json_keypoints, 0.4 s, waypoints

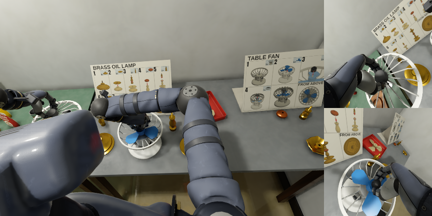R 475 35 162, 0 0 -100, 46 -89 0, 20, tips 14 29 124, 24 64 125, 6 64 125, -10 42 57, -22 41 51. L 450 371 287, 0 0 -100, -100 0 0, 32, tips 17 -21 124, 22 -69 125, 7 -68 125, -10 -43 56, -22 -42 51. Camera 28 -159 820, 64 12 -76, 8 -99 -8
{"right": {"points": [474.9, 34.0, 282.3, 466.1, 52.4, 162.4, 484.3, 16.7, 162.3], "thumb": [14.2, 28.9, 124.0], "index": [24.0, 63.7, 125.0], "middle": [5.9, 64.2, 124.9], "ring": [-9.8, 41.7, 56.6], "little": [-21.8, 41.0, 51.3]}, "left": {"points": [450.0, 371.1, 406.9, 423.8, 370.5, 287.0, 476.0, 370.6, 286.9], "thumb": [16.6, -21.0, 124.4], "index": [22.5, -68.7, 125.4], "middle": [6.5, -67.6, 125.3], "ring": [-9.9, -42.6, 55.8], "little": [-21.9, -42.0, 50.8]}}

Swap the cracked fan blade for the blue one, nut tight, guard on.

{"right": {"points": [474.7, 33.8, 282.2, 479.7, 45.3, 162.2, 469.6, 22.4, 162.2], "thumb": [16.4, 41.3, 120.9], "index": [22.8, 57.7, 123.6], "middle": [5.9, 59.6, 123.2], "ring": [-10.8, 42.8, 55.4], "little": [-21.4, 40.9, 51.2]}, "left": {"points": [450.2, 370.6, 407.7, 431.5, 370.0, 287.7, 468.8, 370.0, 287.7], "thumb": [20.4, -57.0, 111.4], "index": [20.4, -49.0, 118.6], "middle": [6.1, -51.8, 119.0], "ring": [-10.1, -42.1, 56.3], "little": [-21.5, -42.0, 50.8]}}
